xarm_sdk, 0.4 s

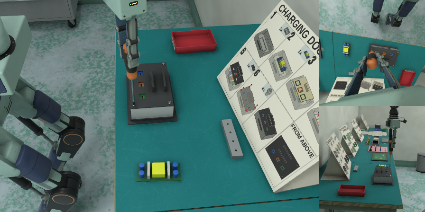R 413 -123 236, 1 -1 -100, -42 91 -1, 31. Base. Camera 435 -707 687, 6 67 -74, 100 -8 0
arm.set_servo_cartesian([413.4, -123.3, 236.2, -179.5, 0.2, -155.3])
arm.set_gripper_position(189)
base.move(0.0, 0.0, 0.0)

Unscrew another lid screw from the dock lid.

arm.set_servo_cartesian([415.5, -124.9, 231.3, -179.9, -0.5, -111.9])
arm.set_gripper_position(2)
base.move(0.2, 0.0, 0.0)
